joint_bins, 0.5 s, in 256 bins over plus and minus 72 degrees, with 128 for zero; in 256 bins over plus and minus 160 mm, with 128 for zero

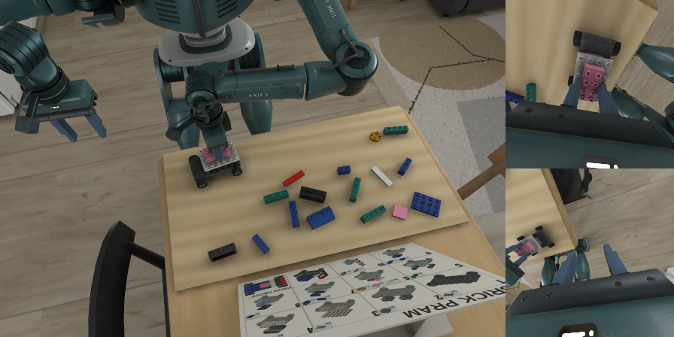R joints 98 71 -85 129 -80 98 -120, 340 -271 242, 0 0 -100, -2 -100 0, 50. L joints 74 13 -90 109 74 -91 16, 335 -19 94, 0 0 -100, -98 -18 0, 30. Torso joints 346. Base. Camera 793 21 752, -50 5 -86, 18 98 -4

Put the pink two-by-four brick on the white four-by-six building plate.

128 128 128 128 128 128 128 117 128 129 128 128 128 128 128 45 128 128 128 128
